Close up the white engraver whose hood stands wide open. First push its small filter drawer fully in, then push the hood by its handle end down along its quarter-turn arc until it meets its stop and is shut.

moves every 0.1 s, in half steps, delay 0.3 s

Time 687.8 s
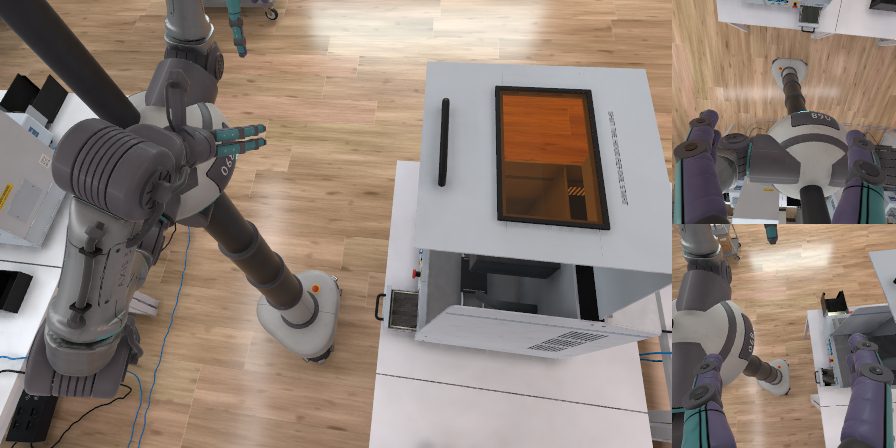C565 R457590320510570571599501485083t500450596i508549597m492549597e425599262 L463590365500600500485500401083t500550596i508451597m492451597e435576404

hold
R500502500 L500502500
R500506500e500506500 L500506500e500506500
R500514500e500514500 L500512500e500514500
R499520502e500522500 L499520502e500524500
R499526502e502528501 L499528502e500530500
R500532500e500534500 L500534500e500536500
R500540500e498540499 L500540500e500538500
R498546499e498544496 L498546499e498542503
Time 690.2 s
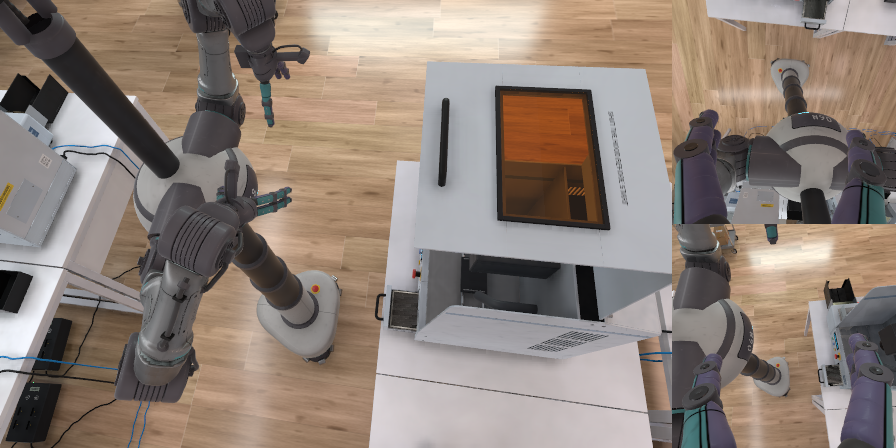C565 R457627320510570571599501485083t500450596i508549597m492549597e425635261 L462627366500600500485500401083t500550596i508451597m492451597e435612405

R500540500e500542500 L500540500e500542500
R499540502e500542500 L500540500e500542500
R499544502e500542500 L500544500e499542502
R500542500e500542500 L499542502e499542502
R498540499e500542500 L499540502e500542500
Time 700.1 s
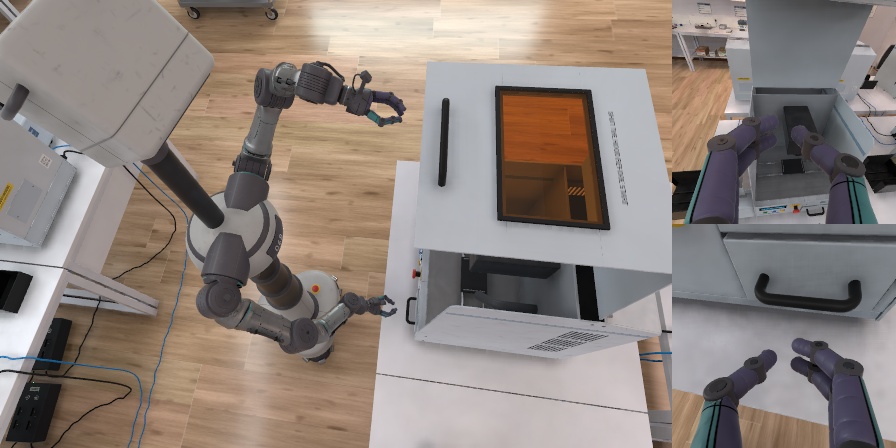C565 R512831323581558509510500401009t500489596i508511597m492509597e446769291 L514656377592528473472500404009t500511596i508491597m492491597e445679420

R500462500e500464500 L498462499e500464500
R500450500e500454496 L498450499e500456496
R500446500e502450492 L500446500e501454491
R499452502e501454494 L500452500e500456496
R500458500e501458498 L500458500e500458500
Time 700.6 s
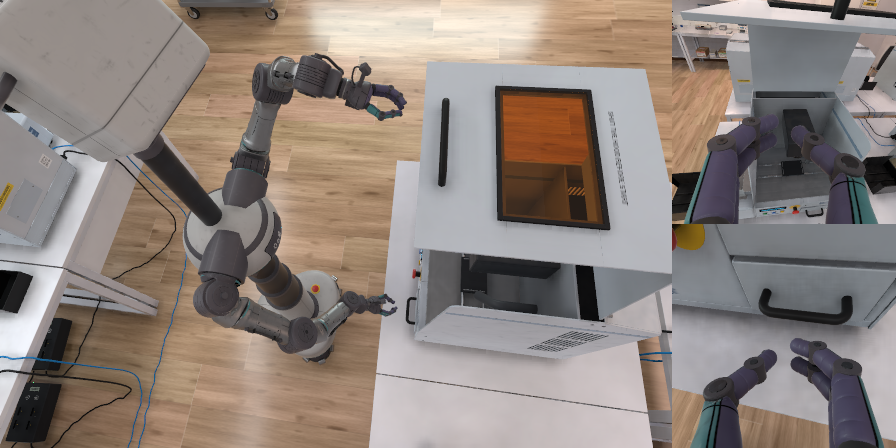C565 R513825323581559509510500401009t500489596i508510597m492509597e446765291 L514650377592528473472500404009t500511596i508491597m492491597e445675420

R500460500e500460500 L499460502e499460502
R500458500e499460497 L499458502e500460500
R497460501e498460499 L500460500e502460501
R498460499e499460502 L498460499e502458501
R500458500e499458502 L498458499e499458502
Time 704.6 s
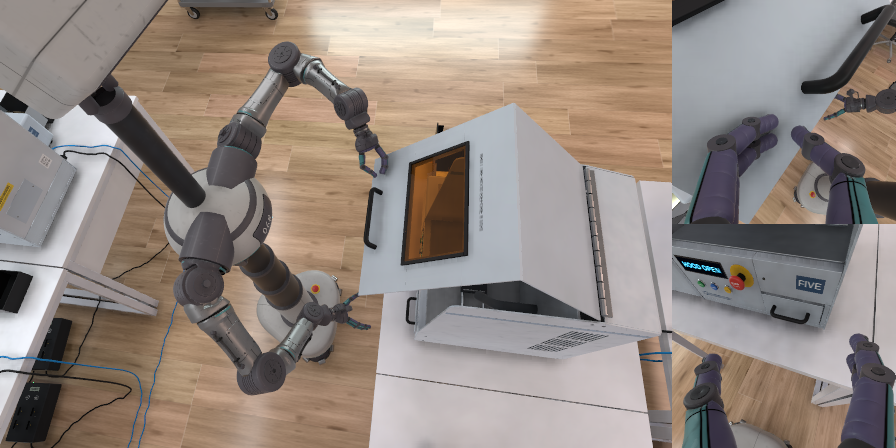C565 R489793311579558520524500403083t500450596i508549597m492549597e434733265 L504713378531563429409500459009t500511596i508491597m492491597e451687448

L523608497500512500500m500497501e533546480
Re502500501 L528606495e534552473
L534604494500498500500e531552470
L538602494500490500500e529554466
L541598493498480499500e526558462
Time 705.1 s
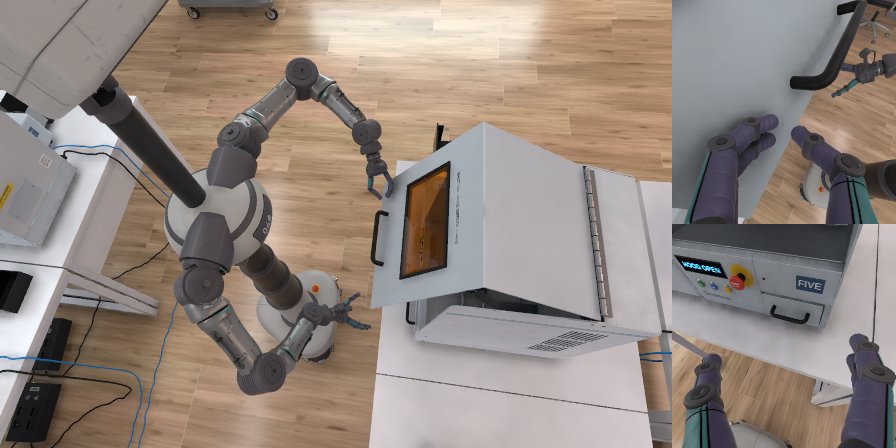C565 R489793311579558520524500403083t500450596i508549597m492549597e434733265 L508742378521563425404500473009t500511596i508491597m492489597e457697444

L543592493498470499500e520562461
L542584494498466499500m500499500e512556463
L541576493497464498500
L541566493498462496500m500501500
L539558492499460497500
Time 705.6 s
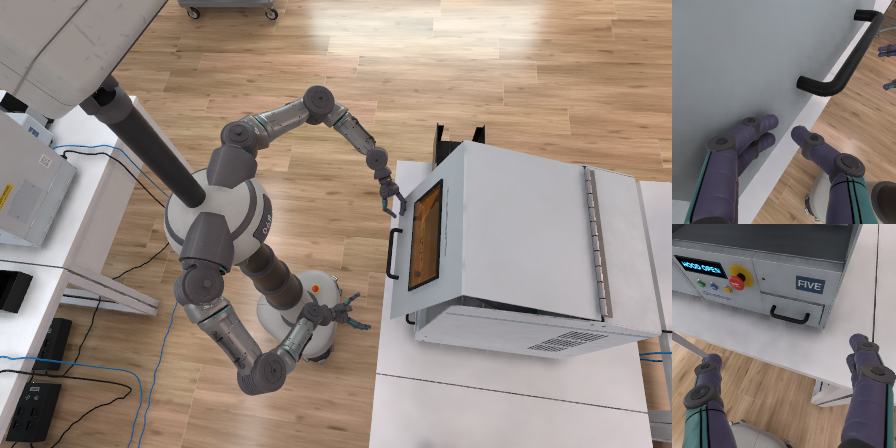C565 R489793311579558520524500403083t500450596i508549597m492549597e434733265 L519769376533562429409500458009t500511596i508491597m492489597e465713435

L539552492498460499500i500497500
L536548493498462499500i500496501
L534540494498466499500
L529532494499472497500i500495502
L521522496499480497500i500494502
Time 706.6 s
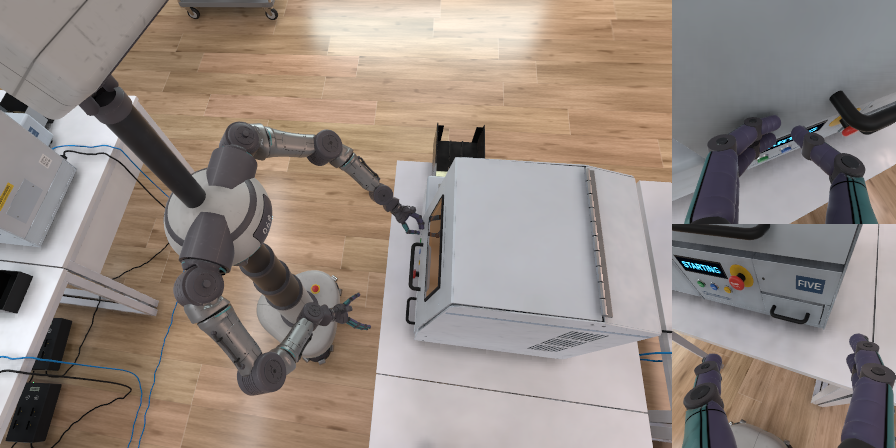C565 R489793311579558520524500403083t500450596i508549597m492549597e434733265 L535791374567559455444500417008t500511596i508492596m492490597e467732414

Li500492503
L503500499
L505502499
L507502500
L508500498
L508500498
L508502498i500493502
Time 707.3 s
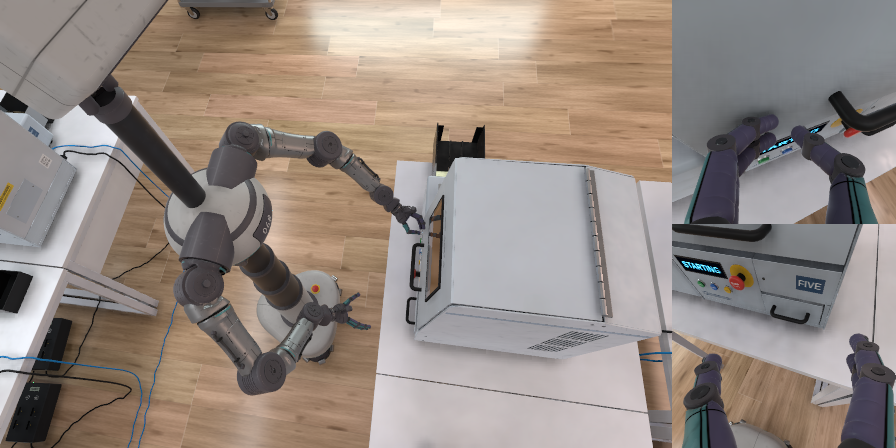C565 R489793311579558520524500403083t500450596i508549597m492549597e434733265 L536792374567559455444500417009t500511596i508491597m492490597e467733412

L508502498
L508502498
R502500501 L508502498
L509502496
L503500499500500500500i500489504
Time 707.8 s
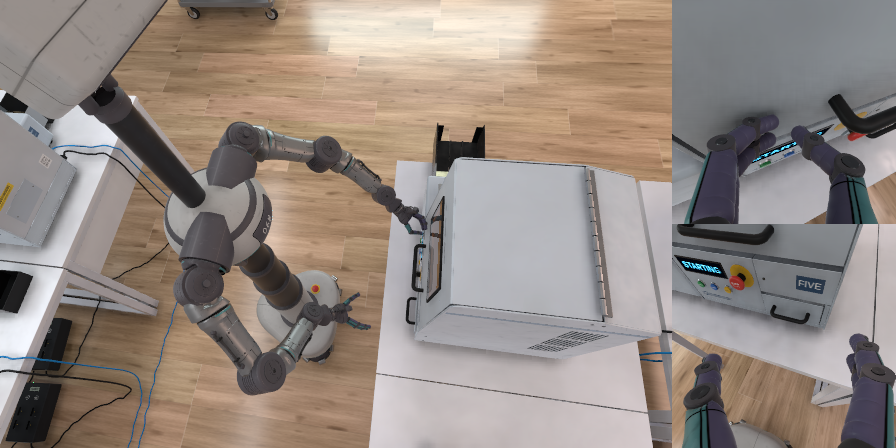C565 R489792311579558520525500403083t500450596i508549597m492549597e434733265 L537792374567559455444500417009t500511596i508491596m492490597e467734409

L499498497
R501500498 Li500487504
Li500487504
L504500498i500487504
Li500486504
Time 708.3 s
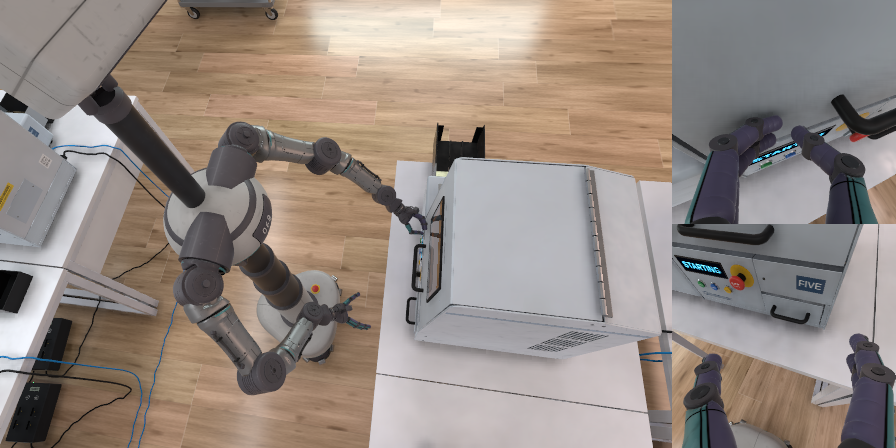C565 R489793312579558520524500403083t500450596i508549597m492549597e434733265 L538793374568558455445500417008t500511596i508493596m492490597e467735409

L504498498t500501500i500484503m500499499
L501498498t500505500i500480503m500496499
L493496500500502500500t500508500i500475502m500492500
L475494507t500510500i500470500m500489500
L458494513500502500500t500511500i500468497m500488500
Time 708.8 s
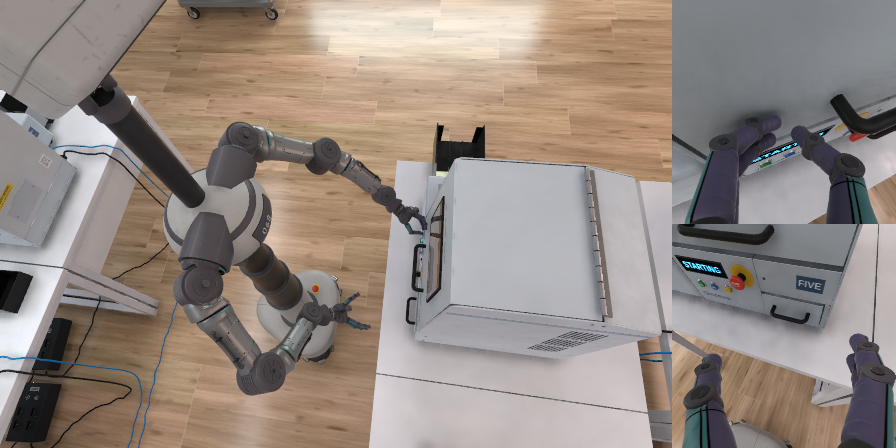C565 R488792311579558520525500403083t500450596i508549597m492549597e434733265 L537793374568559455445500417008t500511596i508492596m492490597e467735409

L440492521500504500500t500511500m500488500
L429488526499506502500t500512500i500497499m500488500
L431482532497508501500t500512500m500488500
L436478535498508499500t500512500i500502502m500488500
L442476536499510497500t500512500i500497501m500488500
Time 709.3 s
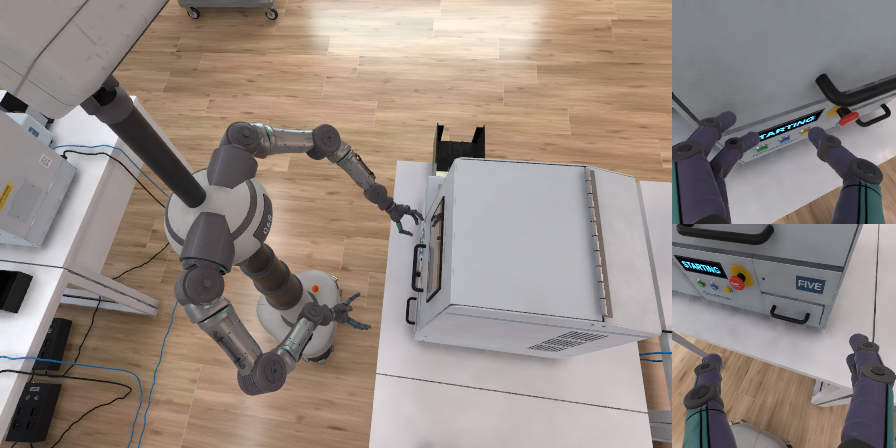C565 R489793311579558520525500403083t500450596i508549597m492549597e434733265 L529792376567558454444501417045t500524596i508460596m492477597e465731420

L452478532500510500500t500512500i500492501m500488500
L468484523t500511500i500491500m500488500
L486490513500504500500i500493500
L494496506
hold
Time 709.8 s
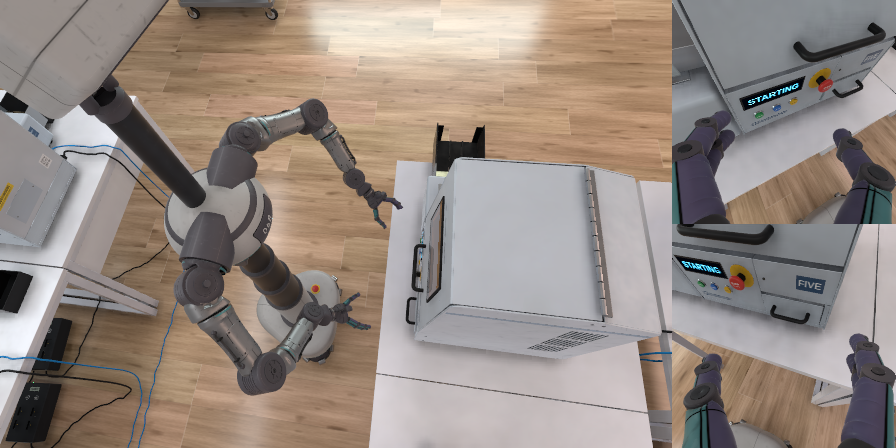C565 R489793311579558520525500403083t500450596i508549597m492549597e434733265 L513786385564558449437500422073t500543596i508457597m492458597e457725437

hold
Lm500501500
hold
hold
hold
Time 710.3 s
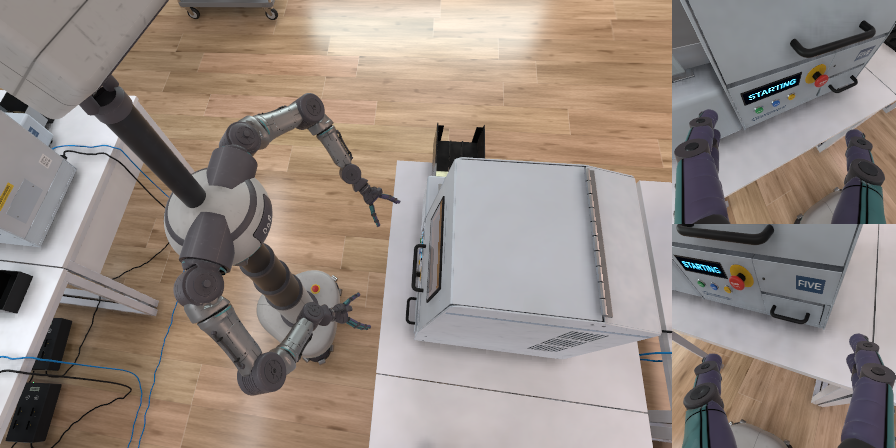C565 R489793311579558520524500403083t500450596i508549597m492549597e434733265 L511785387563558448436500423083t500550596i508450597m492450597e455724439

hold
hold
hold
hold
hold
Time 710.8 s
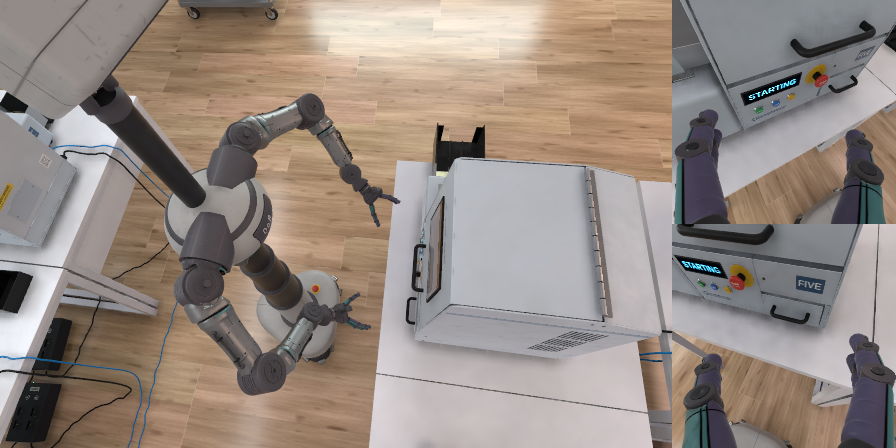C565 R489793311579558520524500403083t500450596i508549597m492549597e434733265 L511785386563558448436500423083t500550596i508450597m492451597e455724439

done
